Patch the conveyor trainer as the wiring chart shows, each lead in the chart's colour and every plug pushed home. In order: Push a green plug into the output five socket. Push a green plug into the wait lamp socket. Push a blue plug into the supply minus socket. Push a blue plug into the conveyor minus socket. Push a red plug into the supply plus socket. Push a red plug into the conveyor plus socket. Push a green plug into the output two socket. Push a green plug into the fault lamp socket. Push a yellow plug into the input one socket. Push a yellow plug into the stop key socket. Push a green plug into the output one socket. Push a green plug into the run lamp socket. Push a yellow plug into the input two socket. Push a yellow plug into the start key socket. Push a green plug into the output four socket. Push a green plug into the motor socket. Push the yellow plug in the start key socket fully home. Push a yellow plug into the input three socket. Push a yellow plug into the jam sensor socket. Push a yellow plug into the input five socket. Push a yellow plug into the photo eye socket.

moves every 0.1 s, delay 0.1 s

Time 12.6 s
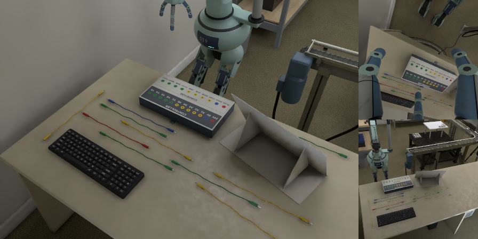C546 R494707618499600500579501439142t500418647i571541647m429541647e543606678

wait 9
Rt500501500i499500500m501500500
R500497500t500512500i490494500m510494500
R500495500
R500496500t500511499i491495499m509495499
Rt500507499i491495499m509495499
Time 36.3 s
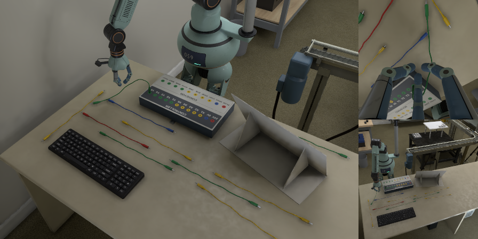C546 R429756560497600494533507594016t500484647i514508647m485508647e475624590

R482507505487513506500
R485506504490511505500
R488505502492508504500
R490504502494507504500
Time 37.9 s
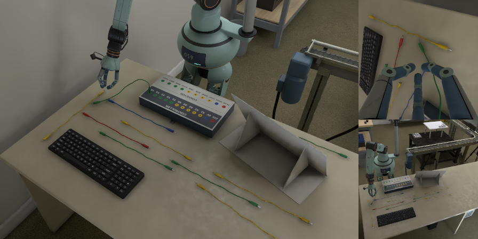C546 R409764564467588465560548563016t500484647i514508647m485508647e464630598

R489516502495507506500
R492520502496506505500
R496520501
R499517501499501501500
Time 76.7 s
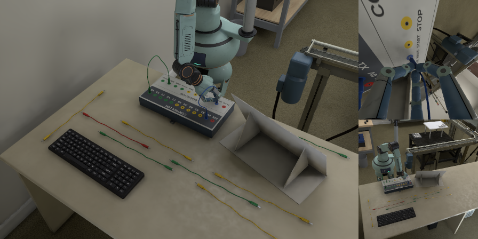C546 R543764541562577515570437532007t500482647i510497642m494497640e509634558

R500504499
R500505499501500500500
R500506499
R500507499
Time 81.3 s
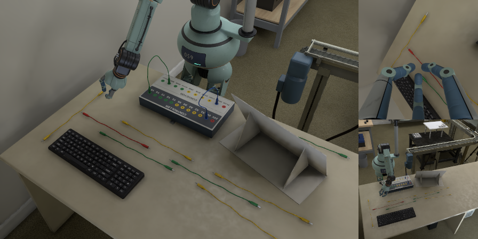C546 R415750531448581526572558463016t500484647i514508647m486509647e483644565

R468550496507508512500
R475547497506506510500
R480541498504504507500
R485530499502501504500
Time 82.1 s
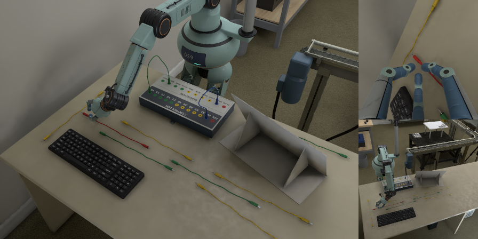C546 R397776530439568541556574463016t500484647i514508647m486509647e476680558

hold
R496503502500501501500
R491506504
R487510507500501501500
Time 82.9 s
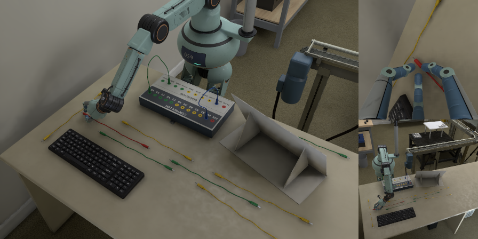C546 R391782533439567543555574462016t500484647i514508647m486509647e473688560

R498510502
R500511500
R500514501
R499515502m499505502
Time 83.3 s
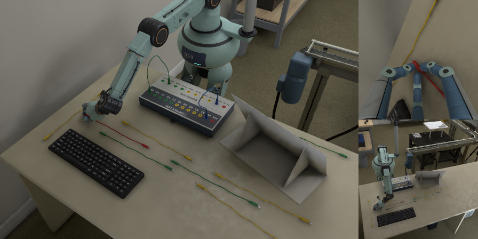C546 R389785534439567542554575461013t500484647i514504645m487504645e472693561

R498515503i502506503m497507503
R498514503i502510504m495510505
Ri503513504m494512505
Rt500501499i503515505m493515506
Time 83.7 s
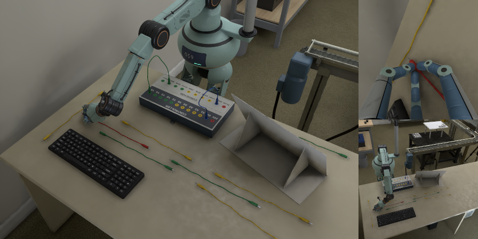C546 R389786533438566542554575462013t500483647i514497643m489497643e473695561

Rt500502499i503517506m492517507
Ri485503496m512503497
Ri479499488m520497487
hold
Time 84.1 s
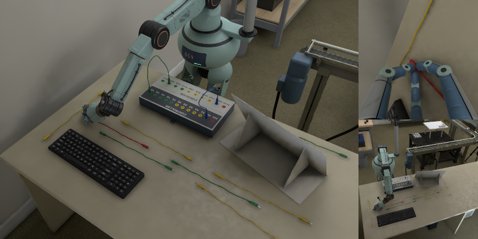C546 R389787533438566542554575462010t500482647i512496643m491497642e473696561

hold
Rm516499490
hold
hold
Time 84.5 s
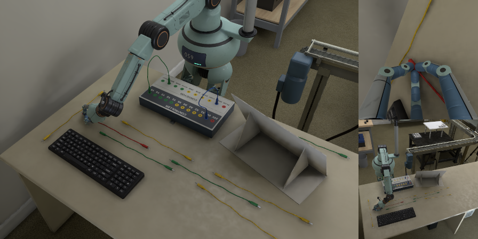C546 R389787533438566542554575462010t500480647i511495641m494495639e473696561

hold
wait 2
R508501502
R518492500500499499500
R529481496498497497500
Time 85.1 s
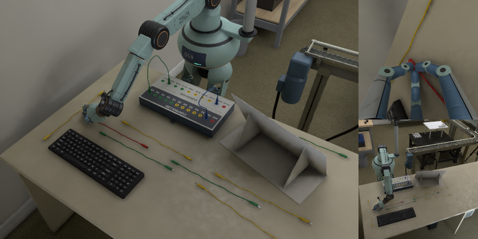C546 R390787534439566543554575462010t500480647i511495641m494496639e473694561

R538472494496494494500t500502499
R546473494495491490500i482498489m515497490
R552476492494489487500
R554479492493488485500
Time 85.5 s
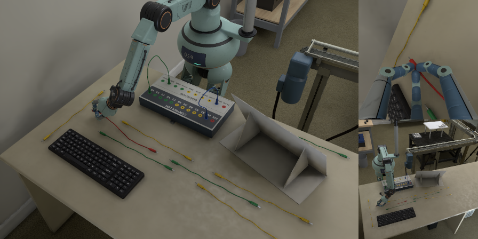C546 R409777530441575531566566464008t500482647i511497642m494497640e480663558

R556481491493486484500
R555483492494485482500
R554484492495484481500
R548486492496485482500
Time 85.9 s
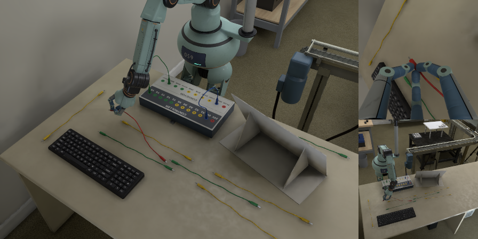C546 R433769526456589512586545476008t500482647i511497642m494497640e488642563

R541488493497487484500
R536490493498488485500
R534491494498489485500
R532492494499489486500
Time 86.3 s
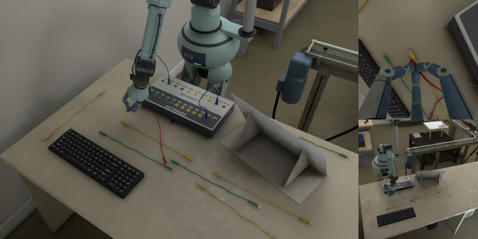C546 R449765523473596502596527490008t500482647i511497642m494497640e491635565

R532491494500488486500
R536490492501487485500
R539490492501486483500
R546489490502484480500
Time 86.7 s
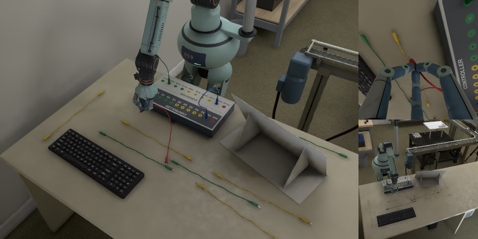C546 R466761520495600499599505510008t500482647i511497642m494497640e495630567

R550487488504483479500
R553486488505482479500
R556486487506482479500
R556487488507483481500
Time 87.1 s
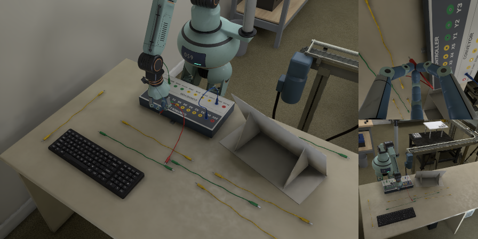C546 R485756516520598506593479531008t500482647i511497642m494497640e498631565

R556487488508483482500
R557487488509484483500
R557489488509485484500
R559495490509486486500
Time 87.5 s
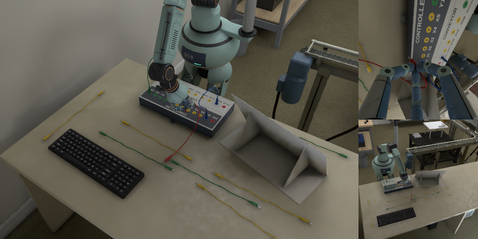C546 R510750512540588525574453548008t500482647i511497642m494497640e504638557

R556503494508488488500
R541516501507492491500
R523526506504495494500
R512525507502497497500
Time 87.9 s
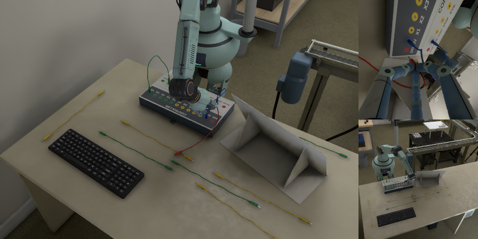C546 R532751510547577543556436553008t500482647i511497642m494497640e514649549

R506518506
R502510503
hold
hold
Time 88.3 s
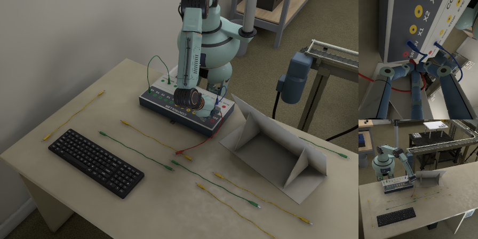C546 R536759512548575546553434553008t500482647i511497642m494497640e515655546

hold
hold
hold
hold
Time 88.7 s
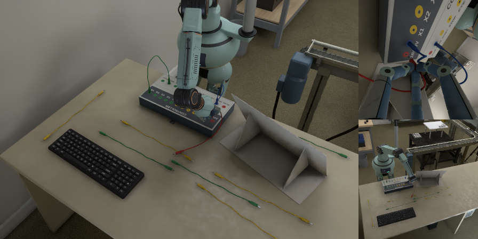C546 R536760512548575545553434553008t500482647i511497642m494497640e515654546

hold
hold
hold
hold
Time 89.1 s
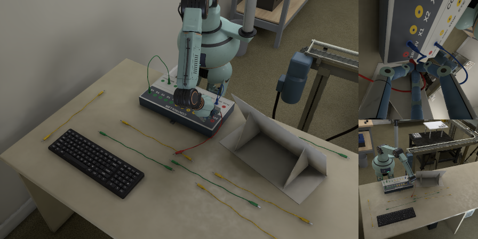C546 R536759512548575545553434553008t500482647i511497642m494497640e515654546

R501501501
R501502501499500500500
R501504500497500501500
R500505500497500502500
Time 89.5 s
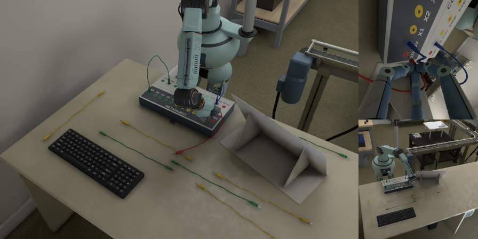C546 R536760512548575545553434553008t500482647i511497642m494497640e515654546

R500504501498500501500
R500504501
R500504500
R500504500
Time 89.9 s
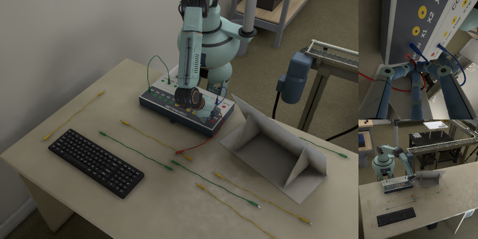C546 R536762512547577543554437555008t500482647i511497642m494497640e515654547

R500503500
R500503500
R500504500
R499505500
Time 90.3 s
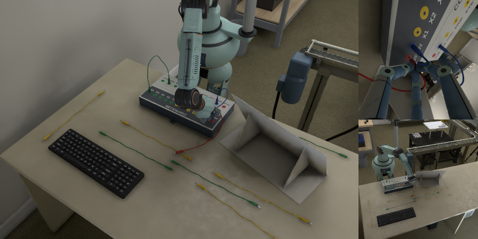C546 R536763512547577543554437555008t500482647i511497642m494497640e515655546

R499505499
R500500500
hold
hold
